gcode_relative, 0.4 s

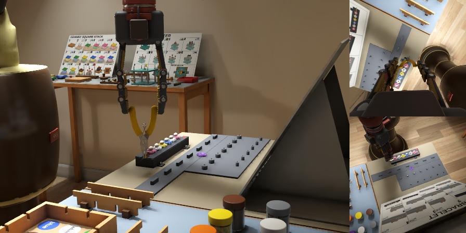R 496 -257 144, 0 1 -100, -99 -12 0, 58. Camera 636 -1063 287, -9 97 -21, 100 9 -2

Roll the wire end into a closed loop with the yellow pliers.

G91 G1 X-6.8 Y2.3 Z0.0 A-0.2 B-0.1 C-40.9 S57.9
